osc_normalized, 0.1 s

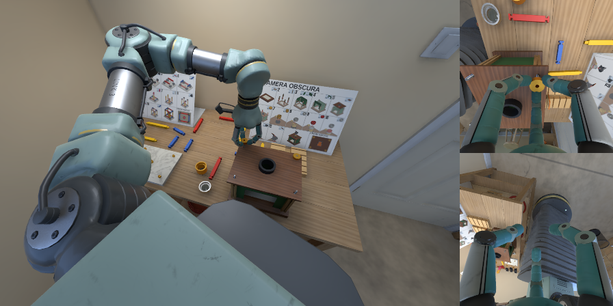R 336 -428 322, 0 29 -96, -100 0 0, 49, tips 0 -33 147, 28 16 147, -28 16 146. L 436 224 202, 0 0 -100, 66 75 0, 20, tips 0 19 146, 15 -9 146, -15 -9 146. Base. Head 35 50. Camera 87 43 599, 52 37 -77, 57 -82 0

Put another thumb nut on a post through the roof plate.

[0.000, 0.000, 0.000, 0.000, 0.000, 0.000, 0.30, 0.000, 0.000, 0.000, 0.000, 0.000, 0.000, 0.000, 0.000, 0.000, -0.002, -0.003, -0.017, 0.000, 0.000, 0.000, 0.93, 0.000, 0.000, 0.000, 0.000, 0.000, 0.000, 0.000, 0.000, 0.000, 0.000, 0.000, 0.000, 0.000, 0.000]
